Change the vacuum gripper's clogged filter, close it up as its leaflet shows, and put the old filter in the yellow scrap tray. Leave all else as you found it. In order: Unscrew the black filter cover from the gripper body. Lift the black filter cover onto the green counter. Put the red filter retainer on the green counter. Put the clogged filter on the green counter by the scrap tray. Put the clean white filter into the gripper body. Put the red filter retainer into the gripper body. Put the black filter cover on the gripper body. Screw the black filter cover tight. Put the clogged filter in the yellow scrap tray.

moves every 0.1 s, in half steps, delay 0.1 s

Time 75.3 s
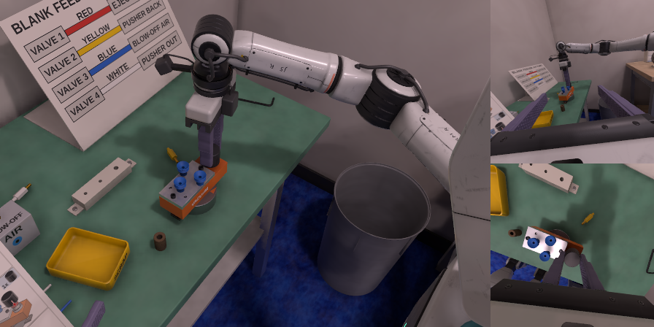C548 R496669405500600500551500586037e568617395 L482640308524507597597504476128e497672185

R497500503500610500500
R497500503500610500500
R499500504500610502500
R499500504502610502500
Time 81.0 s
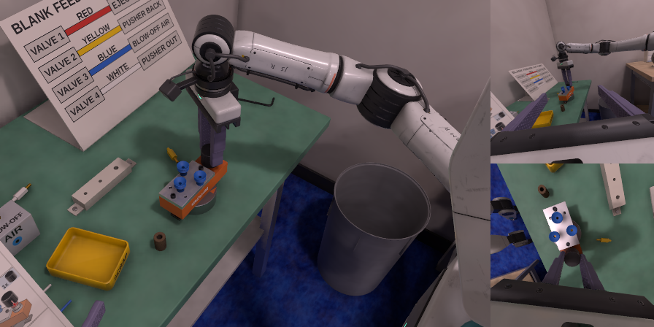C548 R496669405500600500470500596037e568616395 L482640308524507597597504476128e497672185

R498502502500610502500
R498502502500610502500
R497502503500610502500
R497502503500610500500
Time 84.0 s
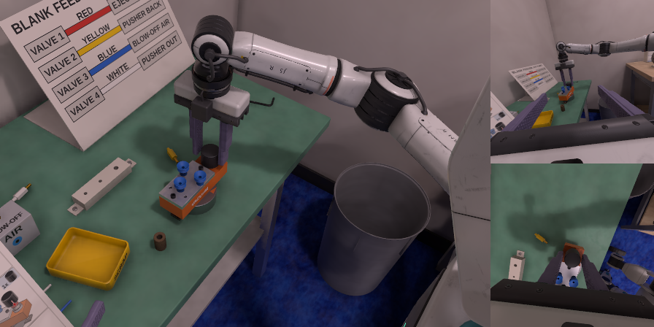C548 R495669406500600500597500476047e568618395 L482640308524507597597504476128e497672185

R500500500500390500500
R500500500500392500500
R500500500500392500500
R498500500500390500500
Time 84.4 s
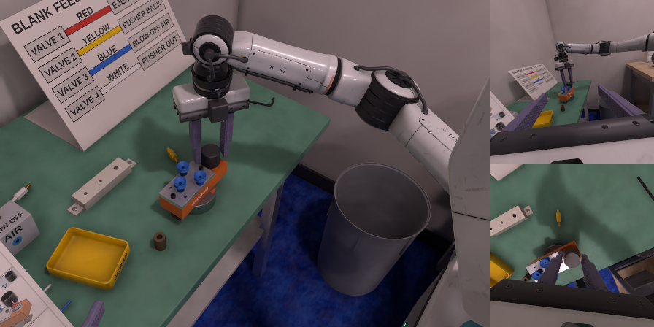C548 R495669406500600500588500547047e568617395 L482640308524507597597504476128e497672185

R500500500500390500500
R500500500500390500500
R500500500500390500500
R500500500500390500500
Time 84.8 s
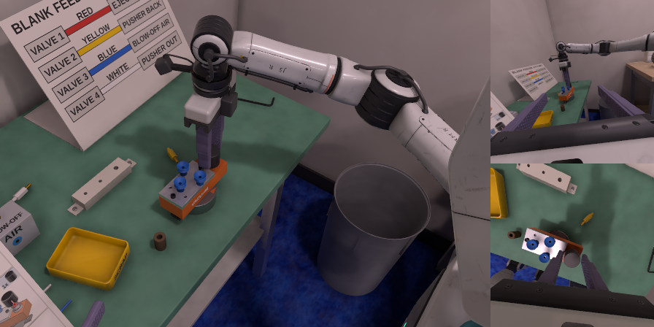C548 R495669406500600500524500597047e568617395 L482640308524507597597504476128e497672185

R500500500500392500500
R500500502500392500500
R500500500500390500500
R500500500500390500500
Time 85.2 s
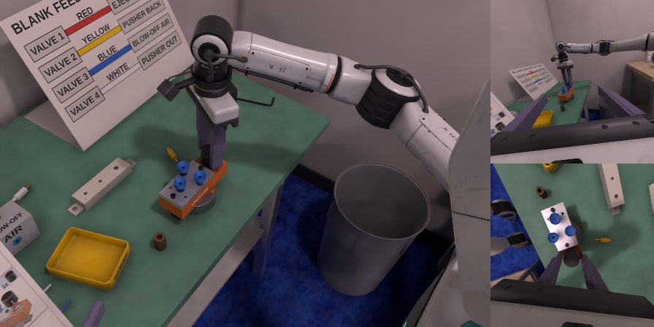C548 R495669406500600500444500583047e568616395 L482640308524507597597504476128e497672185

R500500500500390500500
R500500500500390500500
R500500500500392500500
R500500500500408500500
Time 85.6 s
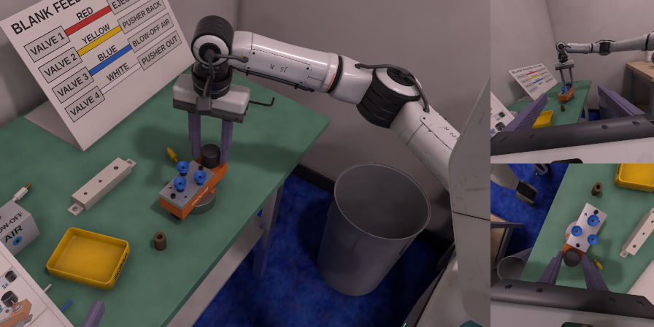C548 R495669406500600500400500504047e568616395 L482640308524507597597504476128e497672185

R500500500500450500500
hold
hold
R500500500500500500483
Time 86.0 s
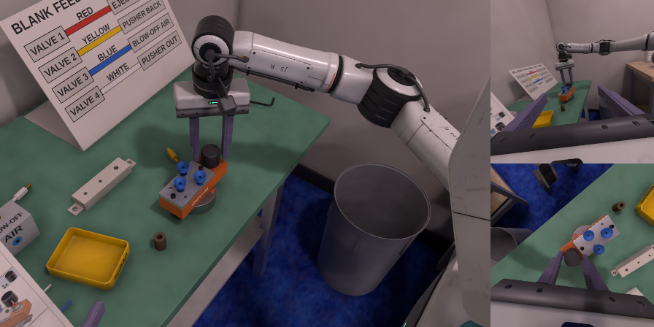C548 R495669406500600500402500482047e569616395 L482640308524507597597504476128e497672185

hold
hold
hold
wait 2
R500500500500518500500
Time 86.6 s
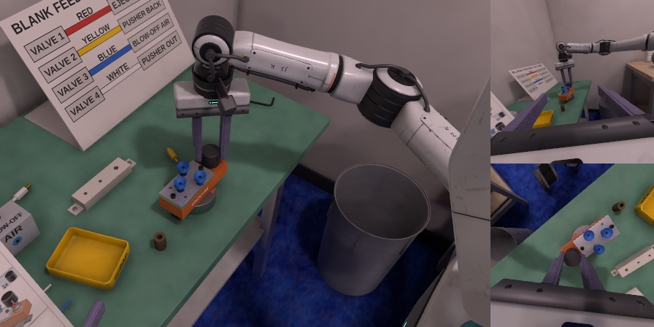C548 R495669406500600500402500482037e569616395 L482640308524507597597504476128e497672185

R500500500500560500490
R500500500500596500500
R500500500500608500500
R498500500498610500500
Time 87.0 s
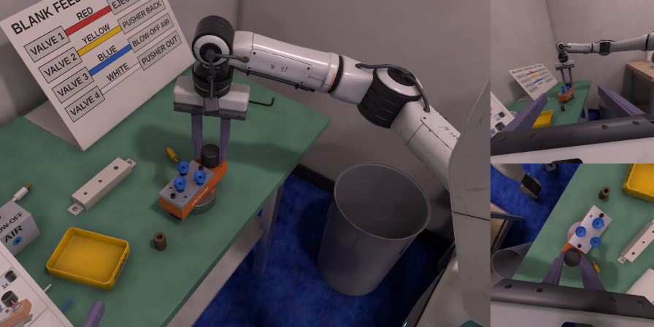C548 R496669406500600500405500533037e569616395 L482640308524507597597504476128e497672185

R498500500498610500500
R498500500500610500500
R498500500500610502500
R498500502500610502500
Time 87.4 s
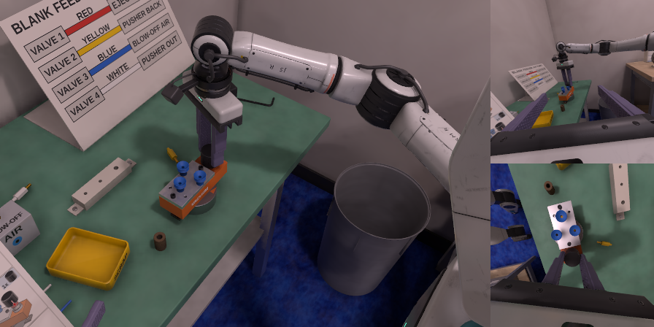C548 R496669406501600500451500587037e568616395 L482640308524507597597504476128e497672185

R498500502500610502500
R498500502500610502500
R498500502500610502500
R497500503500610502500
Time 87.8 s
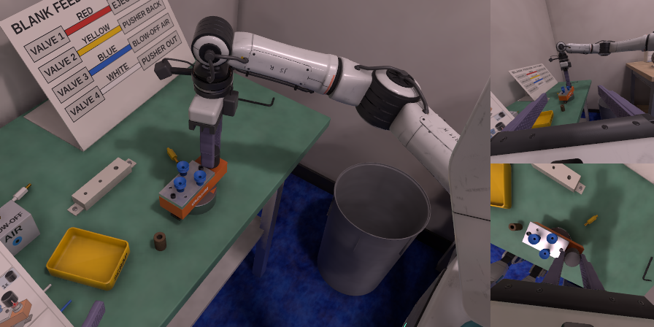C548 R496669405500600500542500591037e568617395 L482640308524507597597504476128e497672185

R497500503500610502500
R497500503500610502500
R497500503500610502500
R497500503500610502500
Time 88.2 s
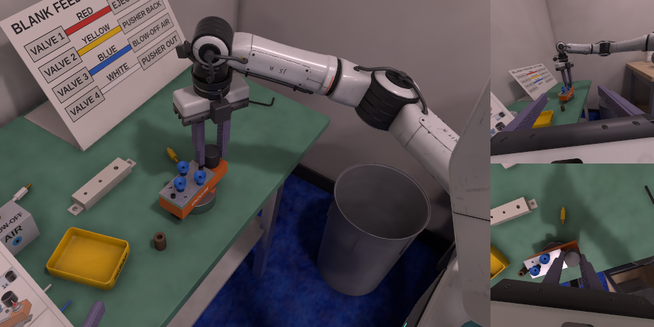C548 R496669405500600500592500540037e568618395 L482640308524507597597504476128e497672185

R499500504500610500500
R499500504500610500500
R499500504502610502500
R501500504502608500500
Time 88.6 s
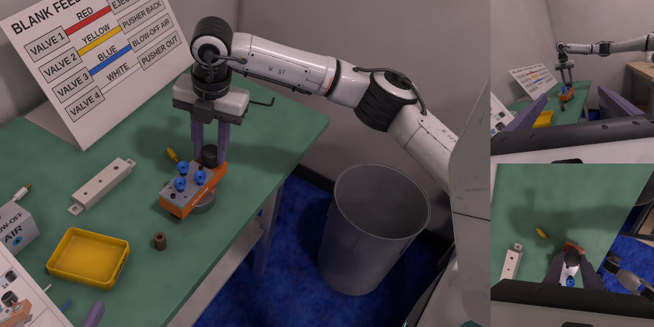C548 R495669405500600500591499459037e568618395 L482640308524507597597504476128e497672185

R499500504500600500500
R499500506500578500500
R499500504500542500500
hold
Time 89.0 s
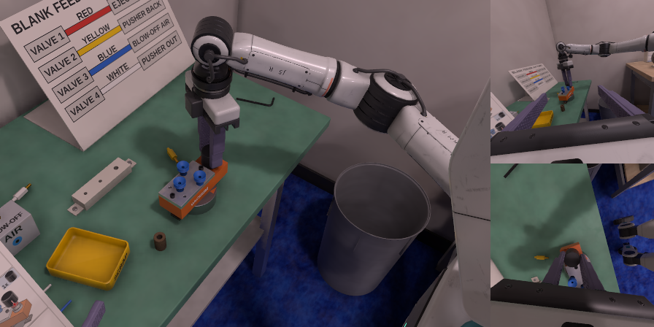C548 R495669405500600500544500410036e568619395 L483640308524507597597504476128e497672185

hold
R500500500500500500500
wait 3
R500500500500500500510
hold
